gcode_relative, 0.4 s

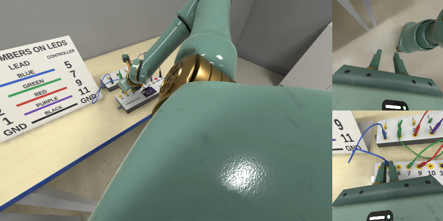R 396 -538 80, 60 -38 -71, -54 -84 0, 9. L 390 263 184, 3 -38 -93, -100 -8 0, 34. Base. Head -82 50. Camera 133 -76 493, 9 -64 -77, -99 -14 0

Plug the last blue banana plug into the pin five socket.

T1 G91 G1 X-0.1 Y0.5 Z-7.1 A0.0 B0.0 C0.0 S0.1
